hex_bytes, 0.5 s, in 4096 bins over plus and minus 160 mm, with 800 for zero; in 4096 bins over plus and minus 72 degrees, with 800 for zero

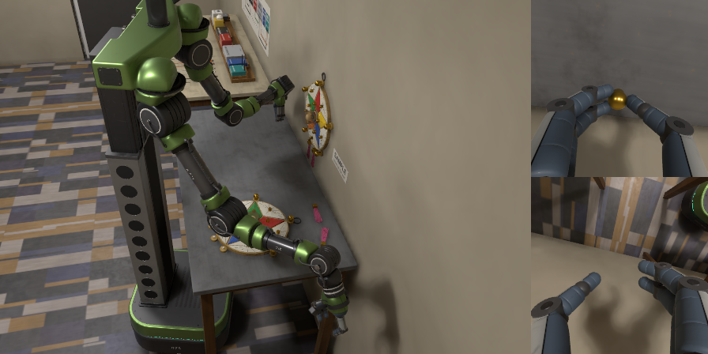R 244 1204 746, 0 100 0, -53 0 85, 46, tips 0 -32 146, 12 31 146, -12 31 147. L 112 1240 1970, 0 100 0, -28 0 96, 15, tips 0 16 145, 12 -16 146, -12 -16 146. Base. Camera 2110, 2 64 77, 100 -4 0

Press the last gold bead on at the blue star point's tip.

8037FC803800800800A22800800800800800800800800800A8D3706C08018029E0FFF8007D07E880082A7F18008207F2800800800
